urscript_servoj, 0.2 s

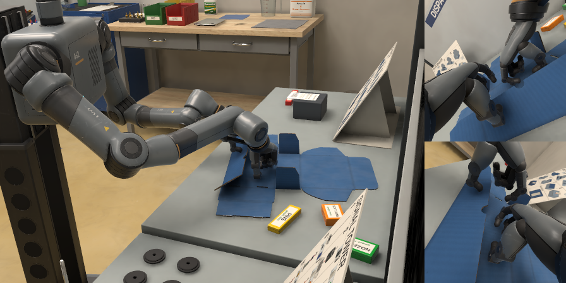R joints 42 19 -45 76 58 -59 -26, 602 34 802, 1 1 -100, 35 94 1, 20, tips 15 21 107, 26 72 109, 6 44 75, -13 40 67. L joints 3 17 -32 109 -18 -57 44, 567 120 845, 33 -1 -95, -94 2 -33, 35, tips 16 -12 111, 27 -83 115, 6 -44 75, -13 -40 66. Torso joints 654. Base. Camera 618 -1231 1477, -12 91 -41, 99 10 -5
servoj([0.7379, 0.3283, -0.7877, 1.3350, 1.0164, -1.0277, -0.4525]) # right
rq_move(201) # right
set_thumb([0.015, 0.021, 0.107]) # right
set_index([0.026, 0.072, 0.109]) # right
set_middle([0.006, 0.044, 0.075]) # right
set_ring([-0.013, 0.040, 0.067]) # right
servoj([0.0522, 0.3052, -0.5608, 1.8950, -0.3214, -0.9879, 0.7607]) # left
rq_move(162) # left
set_thumb([0.016, -0.012, 0.111]) # left
set_index([0.027, -0.083, 0.115]) # left
set_middle([0.006, -0.044, 0.075]) # left
set_ring([-0.013, -0.040, 0.066]) # left
set_torso([0.654])
set_base([0.000, 0.000, 0.0000])

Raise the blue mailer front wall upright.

servoj([0.7343, 0.3160, -0.7986, 1.2931, 1.0234, -1.0123, -0.4770]) # right
rq_move(181) # right
set_thumb([0.017, 0.016, 0.111]) # right
set_index([0.026, 0.077, 0.112]) # right
servoj([0.0245, 0.3119, -0.5660, 1.9412, -0.3524, -0.9992, 0.7694]) # left
rq_move(159) # left
set_thumb([0.018, -0.011, 0.115]) # left
set_index([0.028, -0.083, 0.115]) # left
set_torso([0.652])
set_base([0.000, 0.000, -0.0008])
